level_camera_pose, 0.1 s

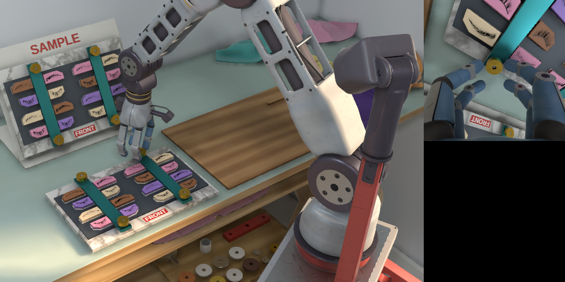R -139 1004 1337, -7 100 2, -31 0 -95, 30, tips 19 -23 147, 18 23 147, -18 23 147, -18 -23 146. Base. Camera 1051, 3 59 81, 100 -5 0
R465751584493600502469500405030t500500500i500500500m500500500r500500500 B500500500

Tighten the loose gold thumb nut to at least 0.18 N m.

R465751582493600499521500402030i500501500m500499500
